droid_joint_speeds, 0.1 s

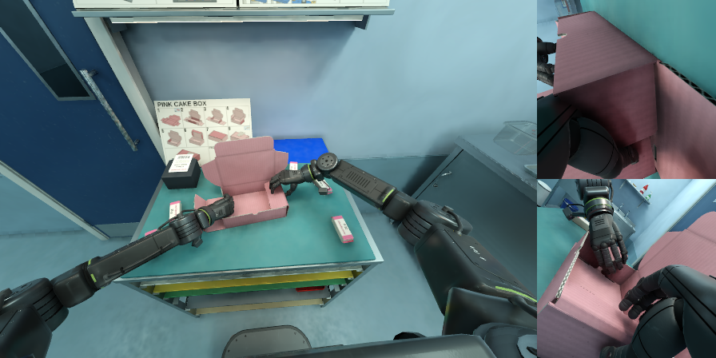R joints 55 37 -65 74 121 -55 -74, 552 -86 935, 3 40 -92, 10 91 40, 39, tips 13 12 104, 18 64 105, 3 65 105, -11 65 102, -23 66 92. L joints 35 48 -66 108 6 -27 -19, 545 118 899, 84 12 -53, -12 99 2, 0, tips 9 -34 103, 17 -44 105, 5 -43 106, -11 -43 101, -23 -42 91. Torso joints 780. Base. Head -5 46. Camera 130 -9 1451, 69 -6 -72, -9 -100 0

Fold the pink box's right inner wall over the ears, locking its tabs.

[0.53, -0.28, -0.69, -0.10, -0.59, -0.12, 0.79, 0.55, -0.009, -0.010, 0.002, 0.000, -0.020, 0.000, 0.002, -0.028, 0.000, 0.000, -0.032, -0.002, 0.000, -0.019, 0.000, 0.00, 0.00, 0.00, 0.00, 0.00, 0.00, 0.00, 1.00, 0.000, 0.000, 0.000, 0.000, 0.000, 0.000, 0.000, 0.000, 0.000, 0.000, 0.000, 0.000, 0.000, 0.000, 0.000, 0.001, 0.000, 0.000, 0.00, 0.00, 0.00]
